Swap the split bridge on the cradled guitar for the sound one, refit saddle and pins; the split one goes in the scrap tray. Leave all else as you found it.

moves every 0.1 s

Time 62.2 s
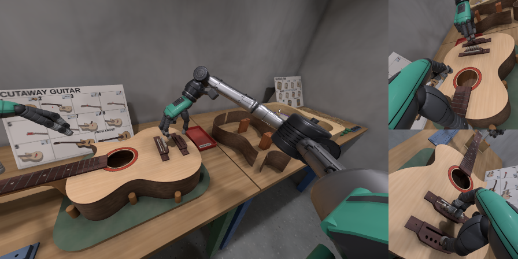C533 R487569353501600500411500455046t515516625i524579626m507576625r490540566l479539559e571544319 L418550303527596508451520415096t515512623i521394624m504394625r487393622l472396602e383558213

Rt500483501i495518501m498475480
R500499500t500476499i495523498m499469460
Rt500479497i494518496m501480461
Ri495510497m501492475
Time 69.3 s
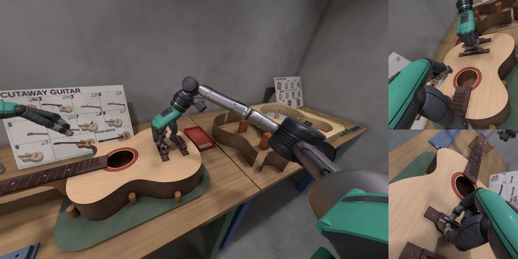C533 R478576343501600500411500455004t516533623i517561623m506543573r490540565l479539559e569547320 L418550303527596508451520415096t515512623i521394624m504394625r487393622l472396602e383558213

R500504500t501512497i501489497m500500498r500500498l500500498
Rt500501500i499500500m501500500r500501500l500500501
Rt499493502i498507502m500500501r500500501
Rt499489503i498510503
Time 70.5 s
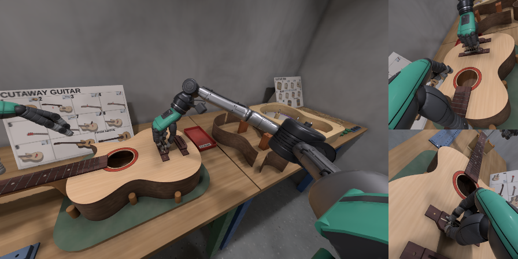C533 R478577343500600500411500455000t515538625i515562626m506543574r490540566l479539560e569547319 L418550303527596508451520415096t515512623i521394624m504394625r487393622l472396602e383558213

Ri500499500
Rt500505498i501493498m500500499r500500499l500500499
Rt500507497i501490497m500500497r500500497l500500497
hold
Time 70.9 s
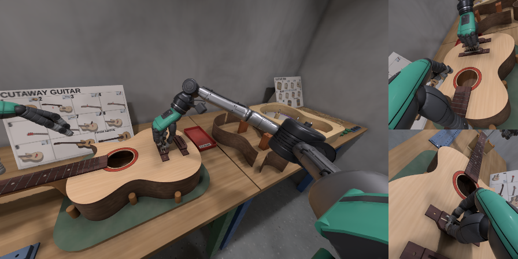C533 R478577343501600500411500455000t515542624i516559625m506543573r490540565l479539559e569547319 L418550303527596508451520415096t515512623i521394624m504394625r487393622l472396602e383558213

Rt501506498m500500497r500500497l501500497
Rm500500497r500500497
Ri501494499m500500497r500500497l501500498
Rm500500497r500500497l500500498
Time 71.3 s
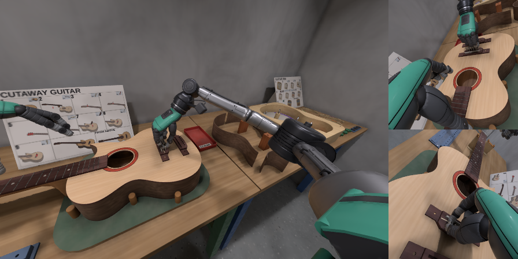C533 R478577344501600500411500455000t515541624i516559625m506544569r490540561l479539556e569547319 L418550303527596508451520415096t515512623i521394624m504394625r487393622l472396602e383558213

hold
Ri501492498m500500497r500501498l500501498
hold
hold
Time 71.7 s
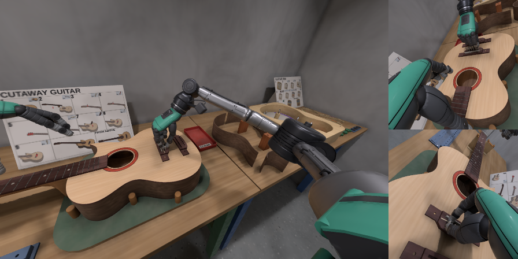C533 R478577343501600500411500455000t515542624i516559626m506544566r490540559l479540553e569547319 L418550303527596508451520415096t515512623i521394624m504394625r487393622l472396602e383558213

R500498499m500501498r500501499l500501499
R500496499
R500493500
R500489500i501492497r500501499
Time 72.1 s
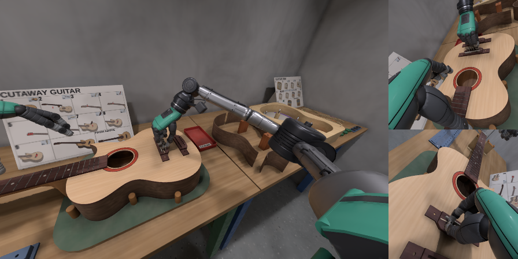C533 R478576343501600500411501455000t515541624i516559626m506545564r490541558l479541552e569547319 L418550303527596507451520415096t515512623i521394624m504394625r487393622l472396602e383558213

R501486500
R504486502
R509490507
R512494513500499501500
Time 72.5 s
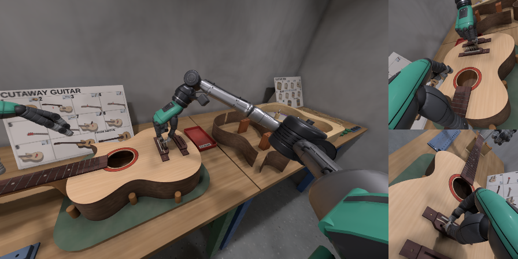C533 R480570345501600500411501455000t515541624i516559626m506545564r490542557l479541552e569545320 L418550303527596508451520415096t515512623i521394624m504394625r487393622l472396602e383558213

R512498522
R510500530500499501500
R507501532501499501500e488495504
R507501530501498501500e489494503
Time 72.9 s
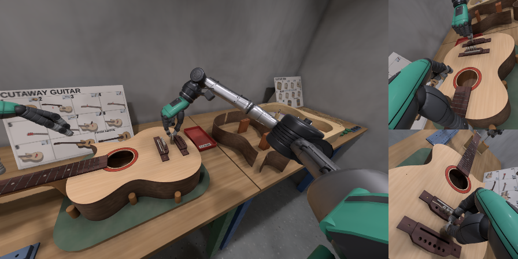C533 R484570356499600500412499453000t515541624i516559626m506545564r490542557l479541552e567544320 L418550303527596508451520415096t515512623i521394624m504394625r487393622l472396602e383558213

R509502523
R511503516
R509504509
R506505504501500500500
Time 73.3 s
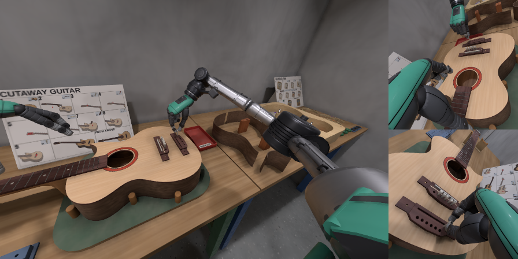C533 R487571363498600500412498452000t515541624i516559626m506545564r490542557l479541552e565543321 L418550303527596508451520415096t515512623i521394624m504394625r487393622l472396602e383558213

hold
R501501500
hold
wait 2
R502501500499500501500
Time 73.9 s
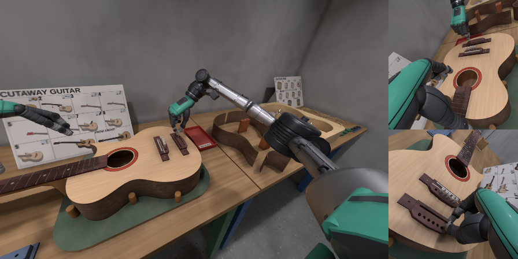C533 R488572364498600501412499452000t515541624i516559626m506545564r490542557l479541552e566544321 L418550303527596508451520415096t515512623i521394624m504394625r487393622l472396602e383558213

R503502501
R503503501499500501500
R501504500
R500505500
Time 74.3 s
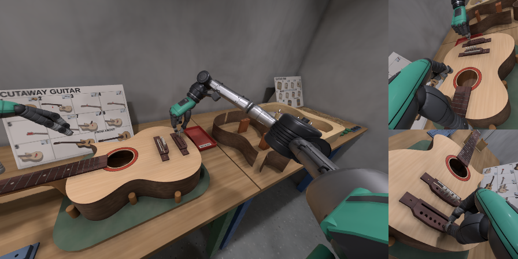C533 R489574364497600500412497452000t515541624i516559626m506545564r490542557l479541552e566545320 L418550303527596508451520415096t515512623i521394624m504394625r487393622l472396602e383558213

R500505500
R500504501
R499504501
hold
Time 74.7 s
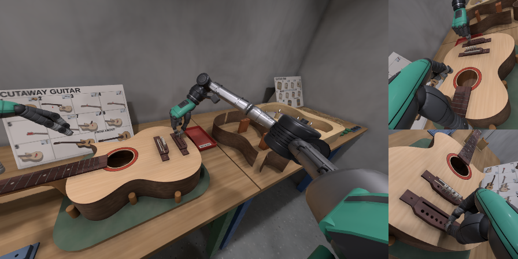C533 R489576364497600500412497452000t515541624i516559626m506545564r490542557l479541552e566546320 L418550303527596508451520415096t515512623i521394624m504394625r487393622l472396602e383558213

hold
hold
hold
hold
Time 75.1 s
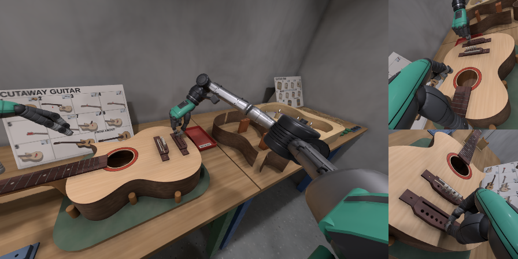C533 R489576364497600500412497452000t515541624i516559626m506545564r490542557l479541552e566546320 L418550303527596508451520415096t515512623i521394624m504394625r487393622l472396602e383558213

Rt501503499i501496499
Rt501500500i500499500
Rt500499500i500501500
Rt500499500i500502500
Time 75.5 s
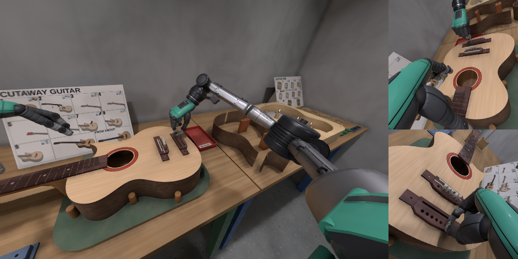C533 R489576364497600500412497452000t515539625i516560626m506545564r490542557l479541552e566546320 L418550303527596508451520415096t515512623i521394624m504394625r487393622l472396602e383558213

Rt500498500i500502500
Rt499497500i499503500
Rt500492500i499505500m500500502r500499502l500499502
Ri500502500m500499507r500499504l500498503
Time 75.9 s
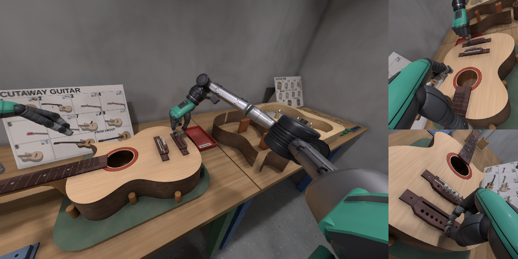C533 R489576364497600500412497452004t515535625i515564626m506545564r490542558l479541553e566546320 L418550303527596508451520415096t515512623i521394624m504394625r487393622l472396602e383558213

Rl501497503
Rm500501504l501498503
R500497500t500499500m500500502r500500502l500500502
R501492500m500500502l500500502
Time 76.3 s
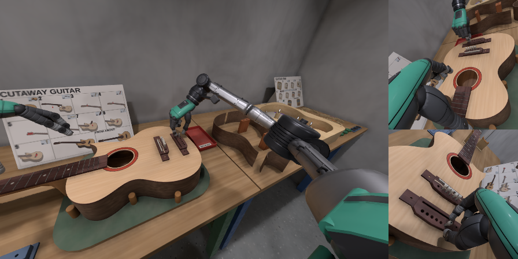C533 R489576364497600500412497452009t515530624i516564626m506544571r490541562l479538557e566546320 L418550303527596508451520415096t515512623i521394624m504394625r487393622l472396602e383558213

R500487499m500500502r500500502
R499485497m500500502r500500502l500500502
R494489491500500499500
R488496482500501499500r500500502
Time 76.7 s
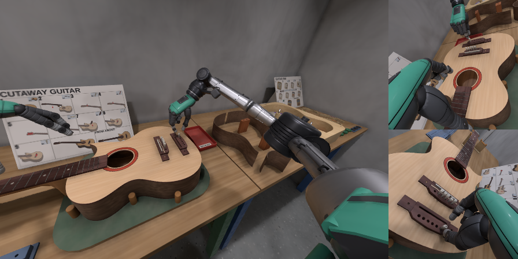C533 R488571363497600500412497452009t515530624i516564626m506544573r490541564l479538559e566544321 L418550303527596508451520415096t515512623i521394624m504394625r487393622l472396602e383558213

R482500474500501499500m500500501
R479502469500501498500r500499501e505501498
R479502469500501498500r500499501l500500501
R482502474
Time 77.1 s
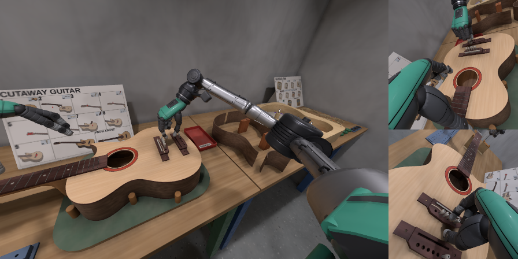C533 R480571351500600500411500454009t515530624i516564626m506544574r490540566l479539559e567544320 L418550303527596508451520415096t515512623i521394624m504394625r487393622l472396602e383558213

R487506482499501500500
R493511490
R498513496
R501511499500500500500
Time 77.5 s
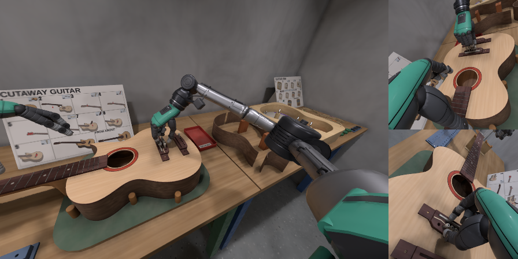C533 R476575346500600500411500455009t515530624i516564626m506544574r490540566l478539560e567547320 L418550303527596508451520415096t515512623i521394624m504394625r487393622l472396602e383558213

R501506500
R500502500
hold
hold
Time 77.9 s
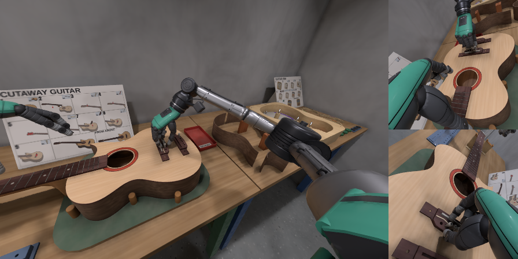C533 R476577346500600500411500455009t515530624i516564626m506544574r490540566l478539560e567547320 L418550303527596508451520415096t515512623i521394624m504394625r487393622l472396602e383558213

hold
Rt500505500i500494500
hold
Rt500505500i500499499
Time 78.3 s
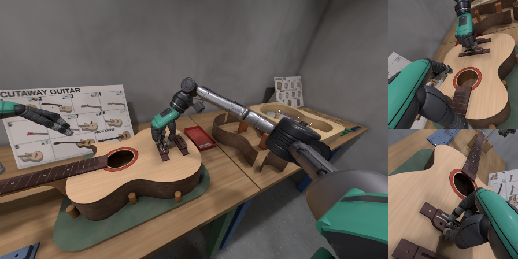C533 R476577346500600500411500455004t515533625i516560626m506544574r490540566l478539560e567547320 L418550303527596508451520415096t515512623i521394624m504394625r487393622l472396602e383558213

Rt500505500
Rt500505500
Rt500505500
Rt500505500i500501501
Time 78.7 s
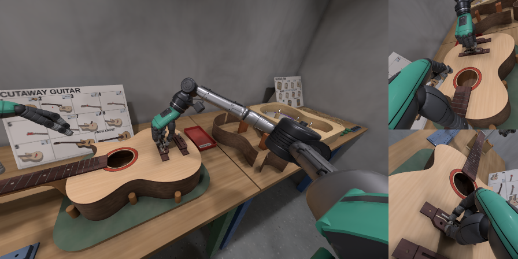C533 R476577346500600500411500455000t515538625i516562625m506544574r490540566l479539560e567547320 L418550303527596508451520415096t515512623i521394624m504394625r487393622l472396602e383558213

Rt500503499i500498500
Rt501507497i501492498m500500497r500501498l501501498
Rt500507497i501492497r500500497l501500497
Ri501493498m500500497r500500497l501500497
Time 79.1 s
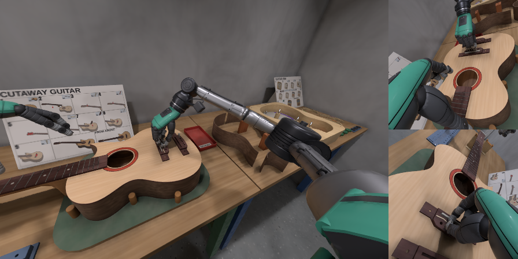C533 R476577346500600500411500455000t516543623i516559625m506544572r490540564l479539558e567547320 L418550303527596508451520415096t515512623i521394624m504394625r487393622l472396602e383558213

Rm500500497r500500497l500500497
R500500499m500500497r500500497
Rm500500497r500500497l500500498
Rt501506498m500500497r500500497l500501498
